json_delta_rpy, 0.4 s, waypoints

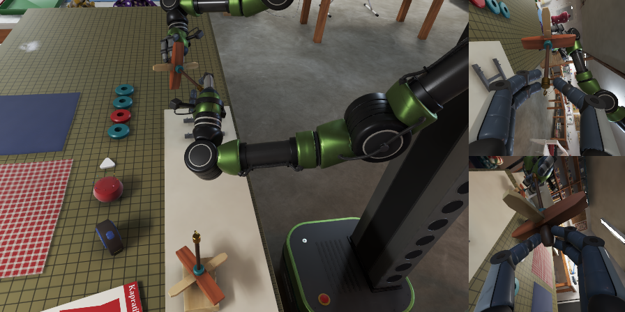R 672 -273 232, 19 98 -6, 32 -1 95, 12, tips 0 -15 145, 12 15 145, -12 13 146. L 601 -115 239, 7 -98 -16, -33 -18 93, 17, tips 0 18 145, 12 -17 146, -12 -15 146. Base. Camera 638 618 712, -13 -71 -70, -99 14 4

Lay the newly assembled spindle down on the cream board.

{"right": {"position": {"x": -0.7, "y": -0.4, "z": 0.6}, "rotation": {"roll": -0.4, "pitch": 0.0, "yaw": 0.0}, "grip": 0.00, "thumb": {"thumb_x": 0.0, "thumb_y": 14.3, "thumb_z": -6.0}, "index": {"index_x": 0.0, "index_y": -13.1, "index_z": -5.0}, "middle": {"middle_x": 0.0, "middle_y": -11.2, "middle_z": -4.8}}, "left": {"position": {"x": 0.0, "y": 0.0, "z": 0.4}, "grip": 0.05, "thumb": {"thumb_x": 0.0, "thumb_y": -4.6, "thumb_z": 0.5}, "index": {"index_x": 0.0, "index_y": 6.2, "index_z": 0.0}, "middle": {"middle_x": 0.0, "middle_y": 7.8, "middle_z": 0.1}}, "base": {"forward": 0.5, "left": -0.1, "turn_left": 0.0}}
